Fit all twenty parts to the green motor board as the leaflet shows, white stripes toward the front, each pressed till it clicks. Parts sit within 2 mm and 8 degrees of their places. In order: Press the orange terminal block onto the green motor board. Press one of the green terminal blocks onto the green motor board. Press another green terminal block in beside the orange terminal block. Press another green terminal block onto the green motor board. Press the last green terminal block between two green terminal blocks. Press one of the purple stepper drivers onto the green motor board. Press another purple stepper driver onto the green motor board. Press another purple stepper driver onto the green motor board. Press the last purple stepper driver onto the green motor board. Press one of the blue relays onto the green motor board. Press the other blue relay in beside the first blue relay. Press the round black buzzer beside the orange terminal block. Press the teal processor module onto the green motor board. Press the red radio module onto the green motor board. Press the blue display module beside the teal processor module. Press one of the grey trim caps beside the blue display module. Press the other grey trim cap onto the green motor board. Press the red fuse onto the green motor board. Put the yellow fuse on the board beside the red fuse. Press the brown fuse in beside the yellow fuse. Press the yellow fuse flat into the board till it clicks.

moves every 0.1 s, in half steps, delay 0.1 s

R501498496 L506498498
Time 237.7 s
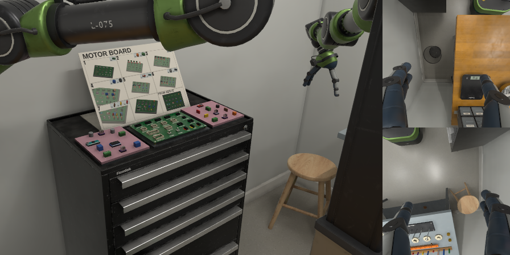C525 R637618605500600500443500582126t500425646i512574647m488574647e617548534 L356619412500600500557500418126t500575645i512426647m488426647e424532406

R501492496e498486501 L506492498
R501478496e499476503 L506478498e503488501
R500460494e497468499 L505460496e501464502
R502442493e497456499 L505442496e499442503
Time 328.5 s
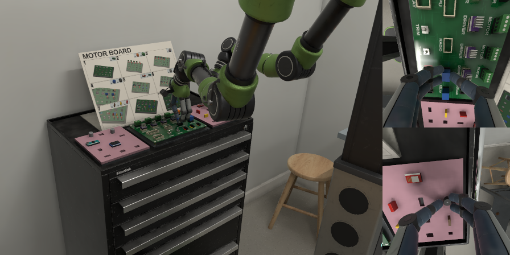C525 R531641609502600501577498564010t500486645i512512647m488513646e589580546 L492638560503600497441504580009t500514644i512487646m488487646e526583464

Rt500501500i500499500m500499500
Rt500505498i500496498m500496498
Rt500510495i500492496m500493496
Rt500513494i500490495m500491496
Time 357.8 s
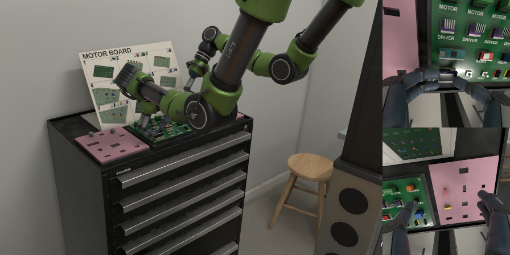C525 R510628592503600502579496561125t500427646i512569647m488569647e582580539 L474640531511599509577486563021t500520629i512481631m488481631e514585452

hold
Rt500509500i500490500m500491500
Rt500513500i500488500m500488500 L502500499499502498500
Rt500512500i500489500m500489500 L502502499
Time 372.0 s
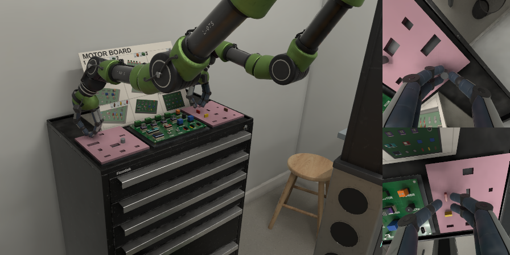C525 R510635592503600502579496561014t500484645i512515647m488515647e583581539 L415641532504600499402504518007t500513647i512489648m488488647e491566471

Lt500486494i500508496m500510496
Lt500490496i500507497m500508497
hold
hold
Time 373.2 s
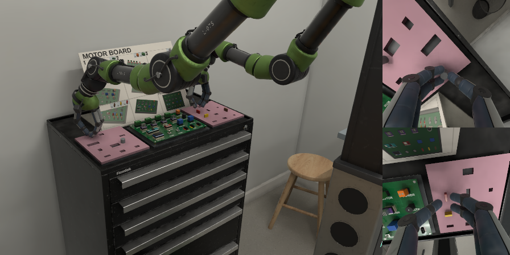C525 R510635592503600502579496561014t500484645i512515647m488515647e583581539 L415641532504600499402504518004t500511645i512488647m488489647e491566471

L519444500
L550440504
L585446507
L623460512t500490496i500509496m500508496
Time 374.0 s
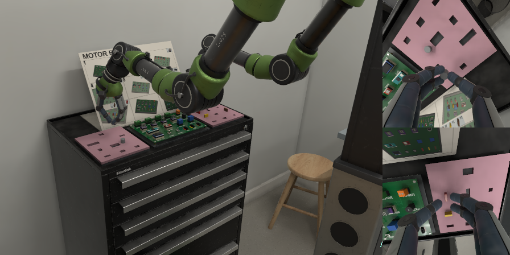C525 R510635592503600502579496561014t500484645i512515647m488515647e583581539 L438630535503600499402503519004t500510645i512489646m488490646e508578464

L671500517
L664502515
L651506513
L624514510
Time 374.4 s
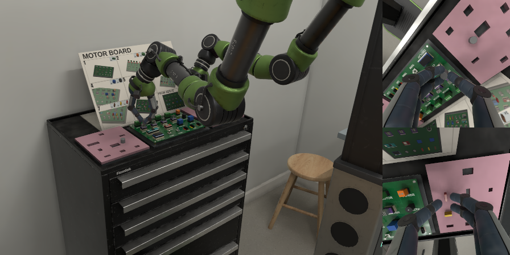C525 R510635592503600502579496561014t500484645i512515647m488515647e582581539 L465630538503600499402503518004t500510645i512489646m488490646e521584459

L596524509
L561530504t500490496i500509497m500509497
L532532501t500492497i500507497m500507497
L515524499
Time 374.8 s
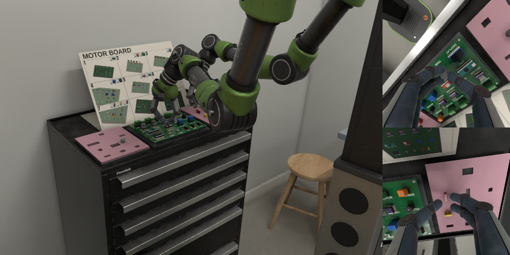C525 R510635592503600502579497561014t500484645i512515647m488515647e582581539 L482633539503600499402503518004t500510645i512489646m488490646e527586456

Li500508497
hold
hold
hold
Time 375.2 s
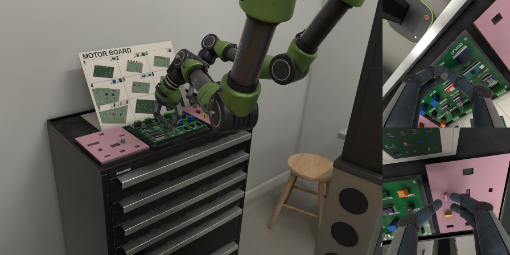C525 R510635592503600502579497561014t500484645i512515647m488515647e582581539 L483636539504600499402504518004t500511645i512489646m488490646e528587455

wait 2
L497498499
hold
L497498499
hold
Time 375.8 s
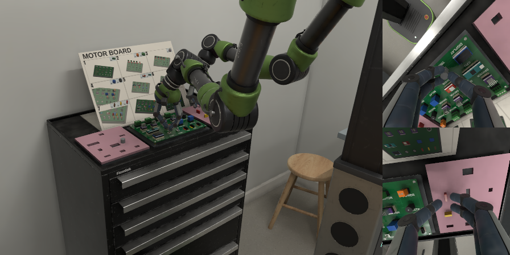C525 R510635592503600502579497561014t500484645i512515647m488515647e582581539 L483636539504600499402504518004t500511645i512489646m488490646e527586455

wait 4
L501502497
L499504496501500497500
L499506496
L499506496
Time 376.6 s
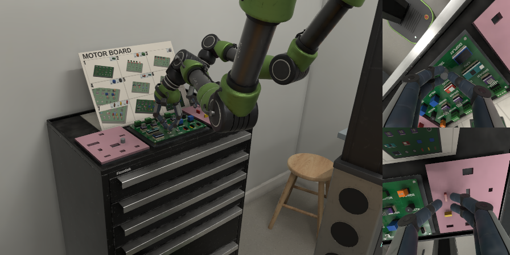C525 R510635592503600502579497561014t500484645i512515647m488515647e582581539 L483636539505600499402505518004t500511645i512489646m488490646e527586455

L501510497
L501516497
L501522497
L501522497
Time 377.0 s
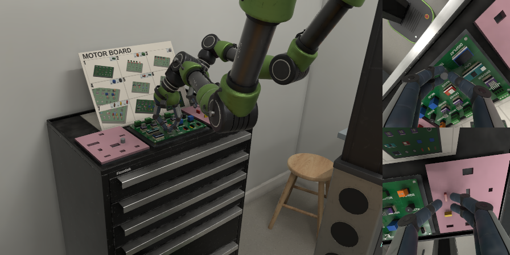C525 R510635592503600502579497561014t500484645i512515647m488515647e582581539 L483638539505600499402505518004t500511645i512489646m488490646e527587455

L501516497
Lt500490496i500509496m500508497
Lt500489495i500510496m500509497
Lt500488495i500510496
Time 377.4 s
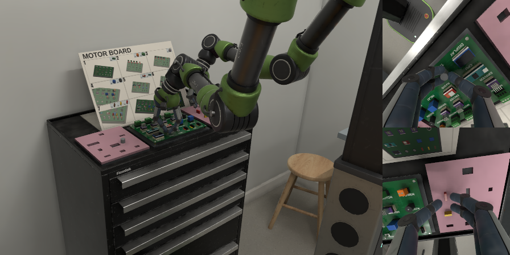C525 R511635592503600502579497561014t500484645i512515647m488515647e582580539 L483640539505600500402505518003t500510645i512489645m488490646e527586455

Lm500510496
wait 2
L501504497t500494498i500505498m500505498
L501498497t500499500i500501500m500500501
L501490497t500501500i500499500m500498500
L499482498t500503500i500498500m500497500
L493466498
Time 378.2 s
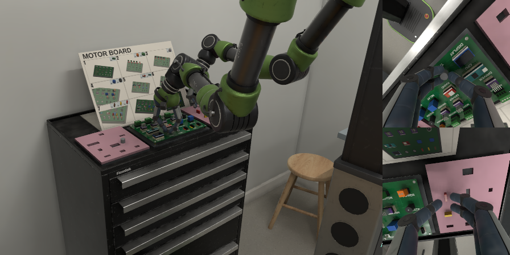C525 R510636592503600502579497561014t500484645i512515647m488515647e582581539 L483639540505600499402505518007t500512645i512487646m488488646e527586455

L482452498500504500500t500499499i500501499m500501499
L454448497500508500500t500504500i500496500m500497500
L423456499500516500500t500505500i500497500m500496500
L388470501500522500500t500506501i500496501
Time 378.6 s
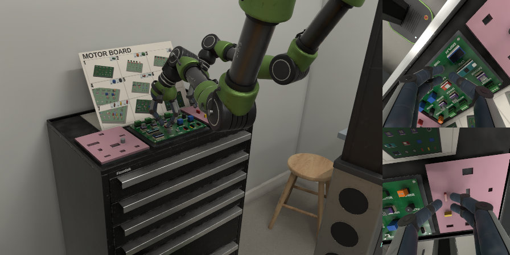C525 R510635592503600502579497561014t500484645i512515647m488515647e582581539 L479633540505600499402505521012t500514645i512485646m488486646e526586456

L363482501501528502500
L348490502501530502500
L343496499501530502500m500499500
L351500499501528504500
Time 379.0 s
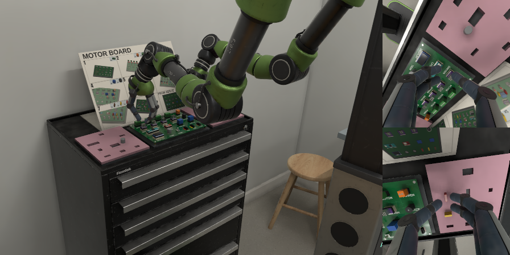C525 R510635592503600502579497561014t500484645i512515647m488515647e582581539 L455630541505600498407505537019t500519645i512482646m488483646e515581462

L364504499501526504500
L389510498501522504500
L417518499501518502500
L449526499
